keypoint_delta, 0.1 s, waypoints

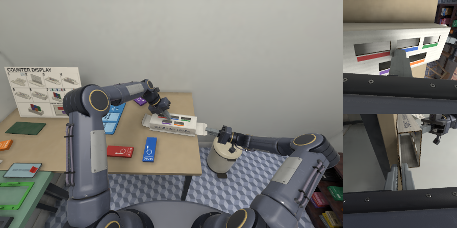R 209 665 486, -93 0 36, 0 -100 0, 7. L -15 600 531, 52 85 -9, 84 -53 -14, 0. Base. Head 2 47. Camera 1467, 0 73 68, 100 0 0

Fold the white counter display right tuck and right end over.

R500502500501489499501503499 L501505500499500499499500499 B500499500 E503500
